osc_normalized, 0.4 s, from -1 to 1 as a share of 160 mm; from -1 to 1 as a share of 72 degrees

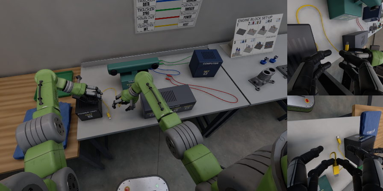R 533 79 968, 3 53 -85, 1 85 53, 59, tips 18 -38 146, 18 37 147, -18 9 143, -18 -8 142. L 572 199 1013, 3 -70 -71, -8 -71 70, 18, tips 18 17 146, 18 -17 147, -18 -18 147, -18 18 147. Base. Head -6 55. Camera 106 -6 1664, 57 -6 -82, -11 -99 0

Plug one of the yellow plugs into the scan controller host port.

[0.162, -0.084, 0.110, -0.219, 0.044, 0.000, 0.06, 0.000, 0.000, 0.000, 0.000, 0.000, 0.000, 0.000, 0.000, 0.000, 0.000, 0.000, 0.000, -0.002, 0.018, 0.003, 0.000, 0.000, 0.000, 0.70, 0.000, 0.000, 0.000, 0.000, 0.000, 0.000, 0.000, 0.000, 0.000, 0.000, 0.000, 0.000, 0.000, 0.000, 0.000, 0.000, 0.000]
